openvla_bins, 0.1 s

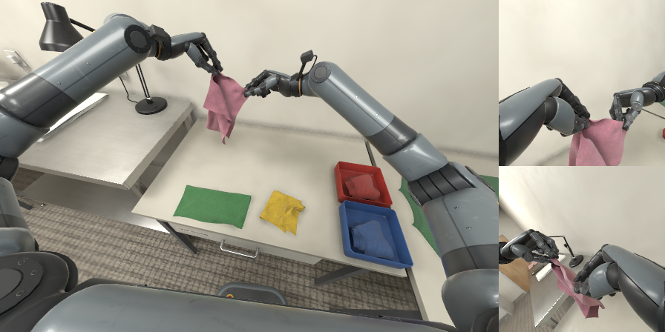R -4 -235 531, -90 41 11, -27 -75 60, 0, tips 16 39 124, 24 50 125, 6 48 125, -13 41 58. L -97 -292 505, 63 43 65, -37 90 -24, 0, tips 15 -37 124, 24 -49 125, 6 -49 124, -14 -43 56. Base. Head 6 50. Camera 1422, 0 -64 -77

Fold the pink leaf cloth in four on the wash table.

130 127 125 134 139 126 0 128 128 128 128 128 128 128 128 128 128 128 128 128 131 130 123 131 127 1 128 128 128 128 128 128 128 128 128 128 128 128 128 128 128 128 128
